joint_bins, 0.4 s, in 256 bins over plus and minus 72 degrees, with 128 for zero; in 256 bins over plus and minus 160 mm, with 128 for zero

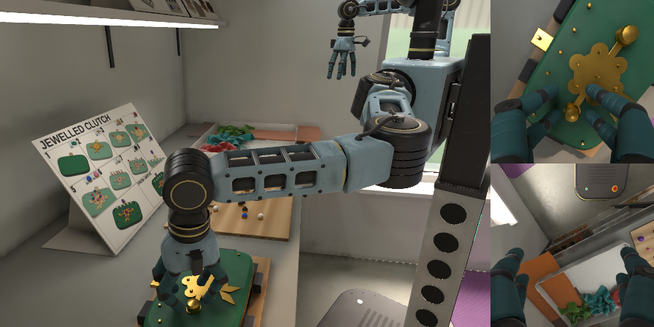R joints -1 140 24 114 -36 85 123, 365 -248 327, 0 0 -100, 0 100 0, 112, tips 19 -66 131, 19 66 131, -19 66 131, -19 -66 131. L joints 101 121 -100 73 -85 85 -167, 180 708 76, 15 -9 -98, -49 -87 0, 31, tips 19 23 131, 19 -24 131, -19 -23 131, -19 24 131. Torso joints 628. Base. Camera -167 1001 476, 58 -73 -36, -78 -62 0

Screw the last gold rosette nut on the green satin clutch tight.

128 128 128 128 128 128 128 255 128 128 128 128 128 128 128 128 128 128 128 128 126 132 130 137 122 119 192 71 128 128 128 128 128 128 128 128 128 128 128 128 128 128 128 128
